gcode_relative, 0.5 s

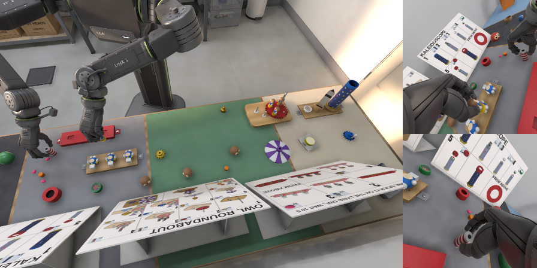R 627 -112 45, 0 0 -100, 100 7 0, 26, tips 12 20 104, 19 58 106, 6 59 106, -8 34 55, -18 33 50. L 565 105 138, 0 0 -100, -100 9 0, 13, tips 14 -26 104, 20 -49 105, 5 -53 105, -9 -36 47, -18 -36 43. Base. Camera 824 504 726, -49 -7 -87, -19 98 3

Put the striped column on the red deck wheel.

T1 G91 G1 X0.0 Y0.0 Z0.0 A0.0 B0.0 C0.0 S0.6
T1 M100 (thumb) 0.2 6.1 0.1
T1 M100 (index) 0.0 -10.6 0.1
T1 M100 (middle) 0.0 -10.4 0.1
T2 G91 G1 X0.0 Y0.0 Z0.0 A0.0 B0.0 C0.0 S0.0
T2 M100 (thumb) -1.5 0.1 1.1
